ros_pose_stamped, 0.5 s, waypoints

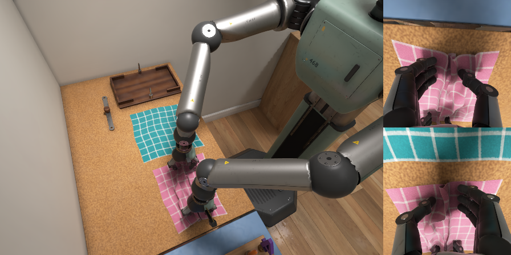R 577 -100 19, -1 0 -100, -100 9 1, 43, tips 0 -32 145, 23 29 146, 0 29 146, -23 29 147. L 610 93 19, -1 0 -100, 100 -9 -1, 43, tips 0 31 145, 23 -29 147, 0 -29 147, -23 -29 146. Base. Camera 806 280 903, -33 -49 -81, -88 47 7
right_pose: {position: {x: 0.5768, y: -0.0999, z: 0.0192}, orientation: {x: 0.675, y: -0.737, z: -0.003, w: 0.006}}
right_gripper: {position: 0.0427}
right_thumb: {thumb_x: 0.0000, thumb_y: -0.0319, thumb_z: 0.1447}
right_index: {index_x: 0.0230, index_y: 0.0288, index_z: 0.1465}
right_middle: {middle_x: 0.0000, middle_y: 0.0285, middle_z: 0.1463}
right_ring: {ring_x: -0.0230, ring_y: 0.0287, ring_z: 0.1465}
left_pose: {position: {x: 0.6104, y: 0.0929, z: 0.0190}, orientation: {x: -0.738, y: -0.675, z: 0.005, w: 0.002}}
left_gripper: {position: 0.0427}
left_thumb: {thumb_x: 0.0000, thumb_y: 0.0314, thumb_z: 0.1447}
left_index: {index_x: 0.0230, index_y: -0.0288, index_z: 0.1469}
left_middle: {middle_x: 0.0000, middle_y: -0.0289, middle_z: 0.1466}
left_ring: {ring_x: -0.0230, ring_y: -0.0291, ring_z: 0.1465}
base: {forward: 0.0000, left: 0.0000, turn_left: 0.000}

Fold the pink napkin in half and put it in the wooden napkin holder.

right_pose: {position: {x: 0.5842, y: -0.1003, z: 0.0176}, orientation: {x: 0.675, y: -0.737, z: -0.003, w: 0.007}}
right_gripper: {position: 0.0424}
right_thumb: {thumb_x: 0.0000, thumb_y: -0.0314, thumb_z: 0.1446}
right_index: {index_x: 0.0230, index_y: 0.0287, index_z: 0.1464}
right_middle: {middle_x: 0.0000, middle_y: 0.0287, middle_z: 0.1462}
right_ring: {ring_x: -0.0230, ring_y: 0.0287, ring_z: 0.1464}
left_pose: {position: {x: 0.6097, y: 0.0929, z: 0.0170}, orientation: {x: -0.738, y: -0.675, z: 0.005, w: 0.002}}
left_gripper: {position: 0.0448}
left_thumb: {thumb_x: 0.0000, thumb_y: 0.0326, thumb_z: 0.1451}
left_index: {index_x: 0.0230, index_y: -0.0306, index_z: 0.1471}
left_middle: {middle_x: 0.0000, middle_y: -0.0302, middle_z: 0.1470}
left_ring: {ring_x: -0.0230, ring_y: -0.0305, ring_z: 0.1466}
base: {forward: -0.0001, left: 0.0000, turn_left: 0.000}
